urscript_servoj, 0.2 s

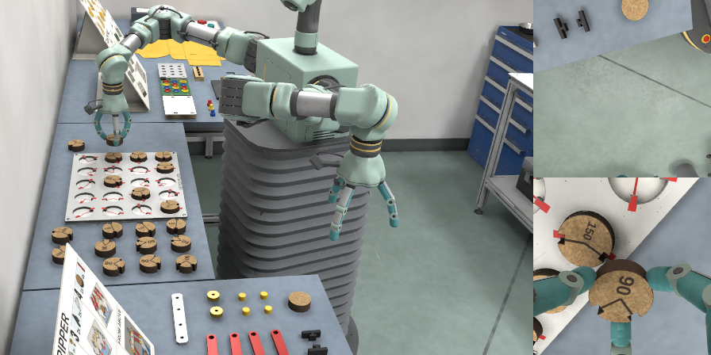R joints 102 58 -114 105 -114 90 -66, 470 -342 66, 0 0 -100, -9 -100 0, 45, tips 0 -31 146, 26 15 146, -27 14 146. L joints 108 16 70 111 -70 -121 0, 209 569 261, 0 0 -100, 0 -100 0, 142, tips 0 82 147, 71 -41 147, -71 -41 147. Torso joints 332. Base. Camera 903 1466 932, -42 -78 -47, -90 44 8
servoj([1.7856, 1.0117, -1.9819, 1.8309, -1.9872, 1.5739, -1.1508]) # right
rq_move(174) # right
set_thumb([0.000, -0.031, 0.146]) # right
set_index([0.026, 0.015, 0.146]) # right
set_middle([-0.027, 0.014, 0.146]) # right
servoj([1.8776, 0.2819, 1.2156, 1.9310, -1.2192, -2.1108, 0.0021]) # left
rq_move(0) # left
set_thumb([0.000, 0.082, 0.147]) # left
set_index([0.071, -0.041, 0.147]) # left
set_middle([-0.071, -0.041, 0.147]) # left
set_torso([0.332])
set_base([0.000, 0.000, 0.0000])

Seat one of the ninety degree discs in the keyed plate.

servoj([1.7839, 0.9548, -1.9923, 1.7500, -1.9526, 1.5557, -1.3835]) # right
rq_move(201) # right
set_thumb([0.000, -0.020, 0.142]) # right
set_index([0.011, 0.007, 0.140]) # right
set_middle([-0.013, 0.006, 0.141]) # right
